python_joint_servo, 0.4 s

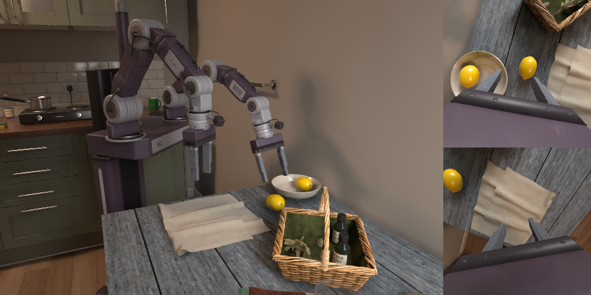R joints 14 27 108 0 46 -8, 412 -277 960, 0 0 -100, -11 -99 0, 59. L joints -23 59 66 1 35 -20, 593 -43 890, 31 -15 -94, -66 -74 -11, 78. Torso joints 666. Camera 819 -1084 1297, -37 89 -27, 92 38 -1
right.servo_j([0.249, 0.463, 1.879, 0.002, 0.797, -0.138])
right.gripper.move(0.059)
left.servo_j([-0.403, 1.030, 1.148, 0.021, 0.607, -0.356])
left.gripper.move(0.078)
torso.move(0.666)

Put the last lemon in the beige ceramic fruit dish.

left.servo_j([-0.449, 1.034, 1.139, 0.060, 0.610, -0.357])
